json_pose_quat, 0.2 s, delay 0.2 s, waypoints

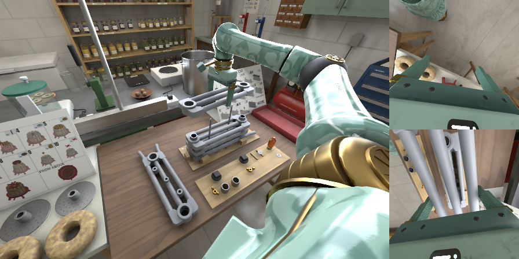R 453 -535 277, 0 1 -100, 98 -20 0, 101. L 299 398 290, -1 -1 -100, -1 100 0, 110. Base. Head -46 40. Camera 138 -63 580, 53 -55 -65, -72 -69 0
{"right": {"position": [0.453, -0.535, 0.277], "rotation": [0.003, -0.776, -0.631, -0.001], "gripper": 0.101}, "left": {"position": [0.299, 0.398, 0.290], "rotation": [0.003, 0.004, -1.000, 0.003], "gripper": 0.110}, "base": [0.000, 0.000, 0.000], "head": [-0.804, 0.704]}

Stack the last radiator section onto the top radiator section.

{"right": {"position": [0.443, -0.554, 0.245], "rotation": [0.002, -0.796, -0.606, -0.002], "gripper": 0.085}, "left": {"position": [0.298, 0.398, 0.290], "rotation": [0.000, 0.000, -1.000, 0.000]}, "head": [-0.801, 0.706]}
